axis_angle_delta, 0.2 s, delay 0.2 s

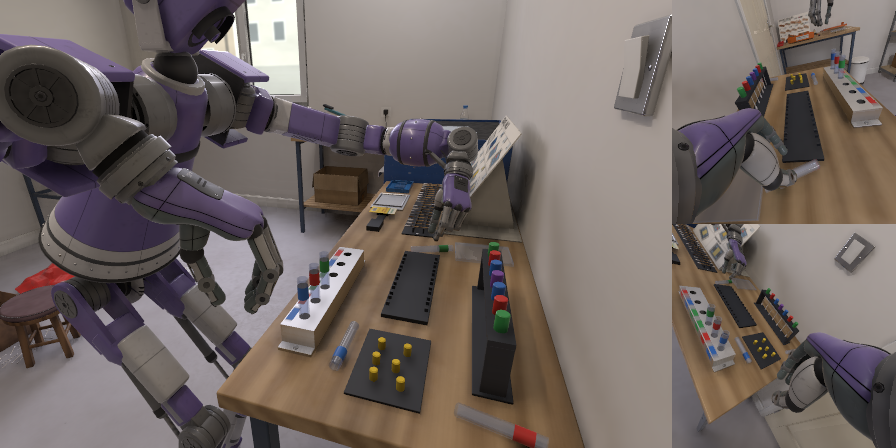R 376 -286 984, 0 0 -100, 87 50 0, 19, tips 15 30 125, 21 64 125, 4 64 125, -12 64 122. L 545 249 854, -32 -12 -94, -33 94 0, 15, tips 15 -26 125, 15 -68 125, 6 -44 74, -10 -41 65. Base. Camera 588 -564 1190, -31 88 -37, 95 32 -2

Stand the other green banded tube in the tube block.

right position: 0.0 0.0 0.0; gripper: 1.9; thumb: 0.0 0.0 0.0; index: 0.0 0.0 0.0; middle: 0.0 0.0 0.0; ring: 0.0 0.0 0.0
left position: -0.1 0.0 -3.3; rotation: 0.14 0.50 0.86 1.1; gripper: 1.4; thumb: 0.0 0.1 0.0; index: 0.0 0.1 0.0; middle: 0.0 0.0 0.0; ring: 0.0 0.0 -0.1
